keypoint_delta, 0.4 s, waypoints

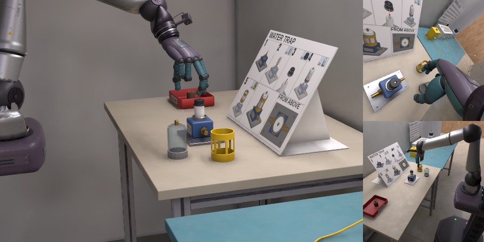R 10 336 1567, 0 100 0, 71 0 -70, 69, tips 15 4 124, 24 89 125, 6 89 125, -10 40 66, -22 39 60. Base. Camera 494, -1 26 96, 100 3 0

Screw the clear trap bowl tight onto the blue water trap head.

R485501463474500462529501540t500500500i500500500m500500500r500501500l500500499
